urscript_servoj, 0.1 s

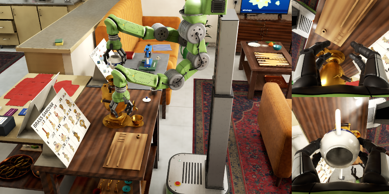R joints -27 23 74 18 116 152 -30, 572 37 389, -1 -1 -100, -99 13 1, 85, tips 19 -52 148, 18 49 147, -18 50 147, -18 -53 146. L joints 26 -14 57 70 64 -145 -113, 471 353 220, 5 -8 -100, 84 55 0, 50, tips 18 33 147, 18 -33 147, -18 -33 147, -18 33 147. Torso joints 826. Base. Camera 102 1729 1111, 14 -86 -49, -99 -15 -2
servoj([-0.4675, 0.4068, 1.2837, 0.3140, 2.0197, 2.6549, -0.5160]) # right
rq_move(83) # right
set_thumb([0.019, -0.052, 0.148]) # right
set_index([0.018, 0.049, 0.147]) # right
set_middle([-0.018, 0.050, 0.147]) # right
set_ring([-0.018, -0.053, 0.146]) # right
servoj([0.4592, -0.2520, 0.9990, 1.2288, 1.1188, -2.5277, -1.9756]) # left
rq_move(154) # left
set_thumb([0.018, 0.033, 0.147]) # left
set_index([0.018, -0.033, 0.147]) # left
set_middle([-0.018, -0.033, 0.147]) # left
set_ring([-0.018, 0.033, 0.147]) # left
set_torso([0.826])
set_base([0.000, 0.000, 0.0000])

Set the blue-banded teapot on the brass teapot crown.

servoj([-0.5260, 0.4689, 1.1719, 0.3565, 2.0489, 2.6191, -0.4233]) # right
rq_move(113) # right
set_thumb([0.019, -0.043, 0.148]) # right
set_index([0.018, 0.029, 0.146]) # right
set_middle([-0.018, 0.030, 0.146]) # right
set_ring([-0.018, -0.029, 0.145]) # right
servoj([0.4596, -0.2637, 1.0164, 1.2091, 1.0977, -2.5005, -1.9990]) # left
rq_move(155) # left
set_middle([-0.018, -0.034, 0.147]) # left
set_torso([0.829])
